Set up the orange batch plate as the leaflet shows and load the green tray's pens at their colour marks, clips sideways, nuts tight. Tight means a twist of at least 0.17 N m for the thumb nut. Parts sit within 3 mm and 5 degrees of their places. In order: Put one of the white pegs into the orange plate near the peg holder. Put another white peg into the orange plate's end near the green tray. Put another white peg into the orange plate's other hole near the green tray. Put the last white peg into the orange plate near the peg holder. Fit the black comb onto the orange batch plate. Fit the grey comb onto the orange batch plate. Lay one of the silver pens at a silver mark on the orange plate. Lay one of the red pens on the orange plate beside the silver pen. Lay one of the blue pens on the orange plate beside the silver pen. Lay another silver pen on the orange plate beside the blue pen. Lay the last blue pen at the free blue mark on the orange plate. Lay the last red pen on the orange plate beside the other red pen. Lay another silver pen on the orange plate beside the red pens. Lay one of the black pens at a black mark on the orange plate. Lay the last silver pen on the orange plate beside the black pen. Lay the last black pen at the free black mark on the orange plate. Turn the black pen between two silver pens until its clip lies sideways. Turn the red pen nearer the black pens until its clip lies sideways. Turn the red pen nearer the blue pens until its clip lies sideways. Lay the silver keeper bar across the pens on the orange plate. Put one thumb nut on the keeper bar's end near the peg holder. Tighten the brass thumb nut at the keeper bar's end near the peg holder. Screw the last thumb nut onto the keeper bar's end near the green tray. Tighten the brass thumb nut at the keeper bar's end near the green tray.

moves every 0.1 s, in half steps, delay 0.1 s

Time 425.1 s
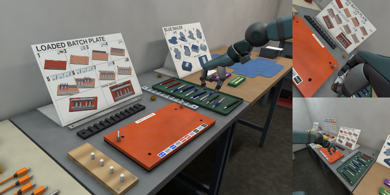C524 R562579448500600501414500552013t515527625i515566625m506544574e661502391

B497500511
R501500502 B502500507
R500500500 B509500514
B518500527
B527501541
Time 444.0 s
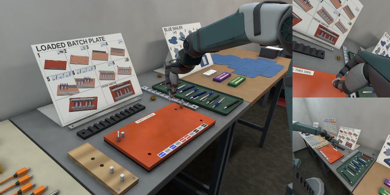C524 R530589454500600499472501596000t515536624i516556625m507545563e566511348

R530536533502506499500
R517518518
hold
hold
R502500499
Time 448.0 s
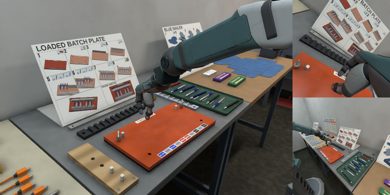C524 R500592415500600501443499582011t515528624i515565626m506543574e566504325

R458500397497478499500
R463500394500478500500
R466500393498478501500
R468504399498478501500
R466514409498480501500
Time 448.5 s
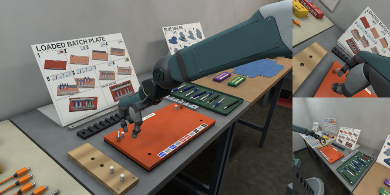C524 R491592388500600501427500569011t515528624i515565626m506543574e573503314

R468518424498482501500
R471518441497484499500
R477514460497490499500
R486508480
hold
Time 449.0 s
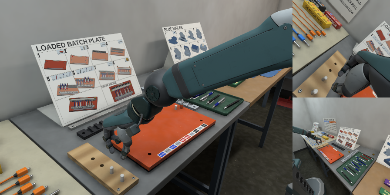C524 R485596373500600500419500558011t515528624i515565626m506543574e574502313

hold
hold
hold
R493520492500496500500
R487538485500494500500
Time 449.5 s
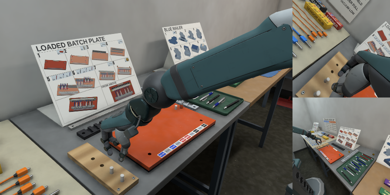C524 R484598372500600500418501558011t515528624i515565626m506543574e573503314

R488540486
R493534492501498502500
R498520497
hold
hold
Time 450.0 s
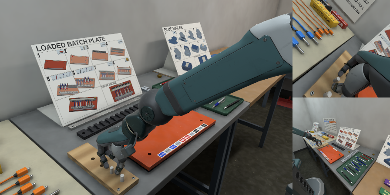C524 R482605370500600500417500556011t515528624i515565626m506543574e569503316

Rt500505500i500494500
hold
Ri501494500
Rt500504500i501494500
Rt500504500i501494500
Rt500504500i501494500
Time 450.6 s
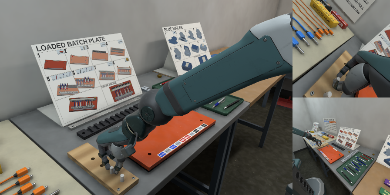C524 R482605370500600500417500556001t515534624i516557626m506543574e569503316

Rt500502499i500496498
Rt501506498i501492497m500500498
Rt501511496i502489495m500500497
Rt501512496i502489495m500500497
Rt501512496i502488495m500500497
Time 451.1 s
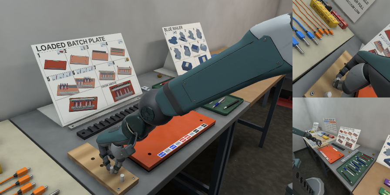C524 R482605370500600500417500556000t515535624i517555626m506543572e569503316

Ri502488496m500500497
Rm500500497
Rt501511497m500500497
hold
R500496500m500500497
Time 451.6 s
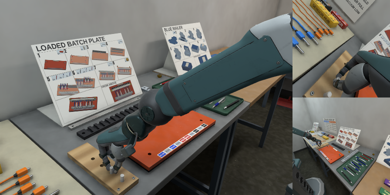C524 R482605370500600500417500556000t515536624i517555626m506544567e569503316

R500476500
R500452500m500500497
R502430503
R508422514499504498500
R524444546499514498500m500501499
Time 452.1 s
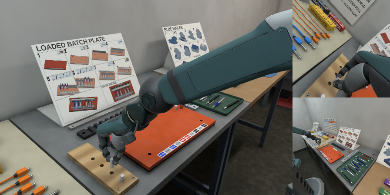C524 R483593371500600500417500556000t515536624i517555626m506544564e575502312

R539476577500522500500
R549496590500526500500
R557500592500526500500
R563500591502526499500
R569502589502526499500
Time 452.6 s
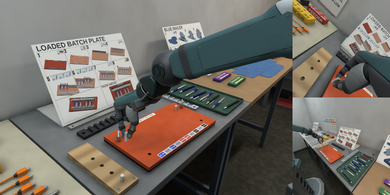C524 R494588390500600499431500572000t515536624i517555626m506545563e574502314

R574502586502526499500
R579502582502526499500
R584502579502526499500
R586500575502526499500
R591500570502526499500
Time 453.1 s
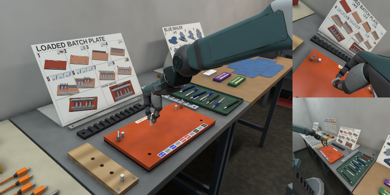C524 R513588412499600499450500587000t515536624i517555626m506545563e572503318

R594502564502524499500t502511496
R596502560502524499500
R599502557500524500500
R601502553499524498500
R601506548500524500500
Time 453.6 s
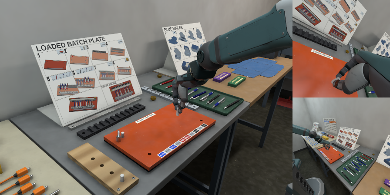C524 R536588427500600499471500596000t515536624i517555626m506545563e573503323

R589518548502520499500
R574532545502516499500
R557536539502512499500
R540528530502508499500
R523516517500504500500
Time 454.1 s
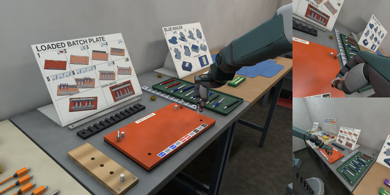C524 R554594439500600500486500599000t515536624i517555626m506545563e574505332

R510506506500502500500
hold
hold
R503518501
R504532502
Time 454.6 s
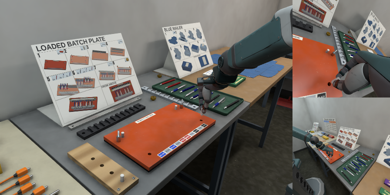C524 R556595440500600500488500599000t515536624i517555626m506545563e574505333

R502530503
R501518502
R502512499
R502512499
R501514497500500500500
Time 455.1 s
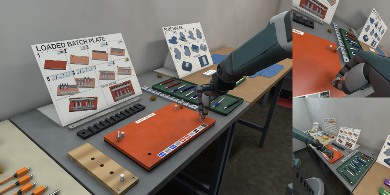C524 R557602440500600500488500599000t515536624i517555626m506545563e573506336

R499514498
hold
hold
Rt503511497
hold
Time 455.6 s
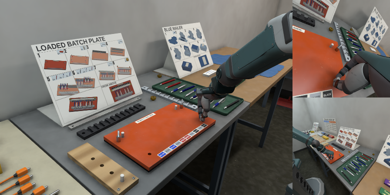C524 R557604440500600500488500599000t516536624i517555626m506545563e573506337

Rt502508498i501491497
Rt500503499i500497499
Rt499499500i500501500
Rt499497500i500503500
Rt500495500i500505500
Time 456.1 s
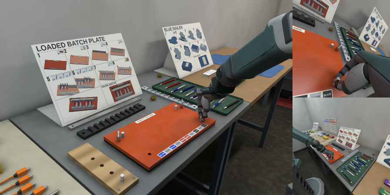C524 R557604440500600500488500599002t516534624i517557626m506545563e573506337

Rt500493500i499509499m500498503
Rt500497500i499506499m500499507
Ri499503500m500501506
R500496500t499500500i499501500m500500503
R500474500m500500502
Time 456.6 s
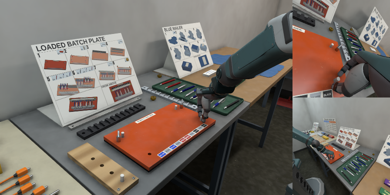C524 R557603440500600500488500599011t515529624i516565625m506544569e573506337

R496450498m500500502
R472444484500494500500m500500502
R446452471500486500500m500500502
R425474457500482500500m500500502
R415492447500480500500m500500502
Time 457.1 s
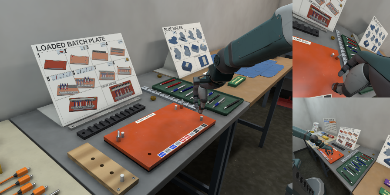C524 R545592433500600500478500597011t515529624i515565625m506543572e573504328

R412500442500478500500m500500502
R412500438498476501500
R415500431498476501500
R416500426498476501500
R419500422498476501500
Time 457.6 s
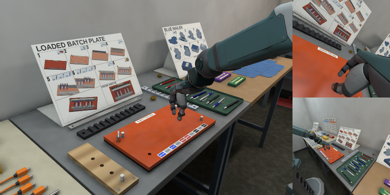C524 R525592417501600500459500591011t515529624i515565625m506543574e573503319

R424502419498476501500
R428502414498476501500
R431500411498474501500
R436500408501474502500
R441500405499474503500
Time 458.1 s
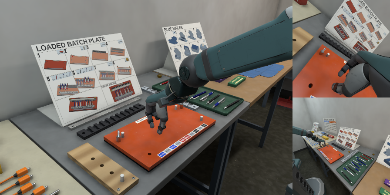C524 R508592395501600501439500579011t515529624i515565625m506543574e577502310

R447500399498474501500
R452504399498474501500
R452510408498474501500
R453516421498476501500
R456520440497482499500
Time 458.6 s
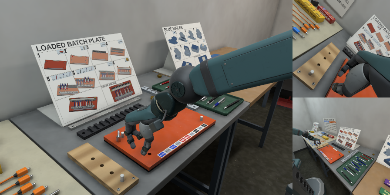C524 R496594370500600501421500561011t515529624i515565625m506543574e583503306

R464518456498486501500
R476512474
hold
R497500495
hold
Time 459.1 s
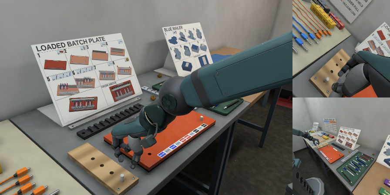C524 R492596366500600500418500558011t515529624i515565625m506543574e582503308

hold
hold
R492518491500496500500
R488538484500494500500
R489542485
R493534492500498500500
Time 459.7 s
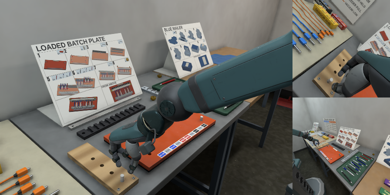C524 R491601364500600500417500555011t515529624i515565625m506543574e579502310

R497520495
hold
R500500500500500500500
R500498500t500505500i500496500
hold
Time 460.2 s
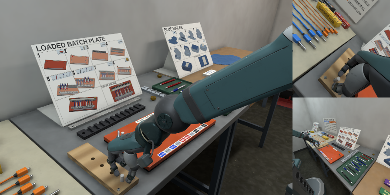C524 R490605363500600500416500555009t515530624i515564625m506543574e577502311

Ri500496500
Rt500504500i500496500
Rt500504500i500496500
Rt500504500i500495500
Rt500504500i500495500
